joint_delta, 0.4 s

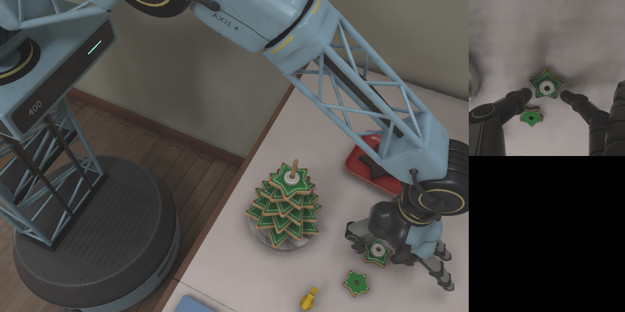R joints 2 60 4 68 -4 53 -2, 904 -9 36, 0 0 -100, 100 7 0, 48, tips 0 -38 176, 30 119 162, 0 34 178, -30 123 158. Torso joints 505. Camera 746 -380 759, -23 54 -81, 92 39 0

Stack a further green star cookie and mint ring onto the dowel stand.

R500507500499500493500501t500501500i500505495m500501500r500502499
